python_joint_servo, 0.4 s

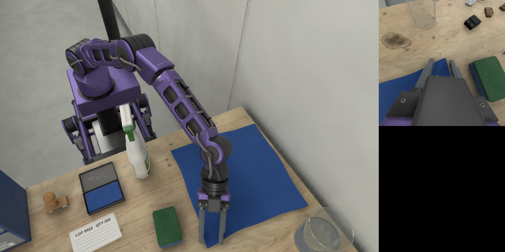R joints -27 56 -17 57 -26 42 65, 779 138 20, 58 -32 -75, -49 -87 0, 40. Torso joints 45. Camera 915 10 751, -54 26 -80, 43 90 0
arm.servo_j([-0.474, 0.983, -0.292, 0.993, -0.447, 0.739, 1.143])
arm.gripper.move(0.040)
torso.move(0.045)

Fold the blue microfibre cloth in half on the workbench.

arm.servo_j([-0.477, 0.992, -0.297, 0.998, -0.449, 0.725, 1.152])
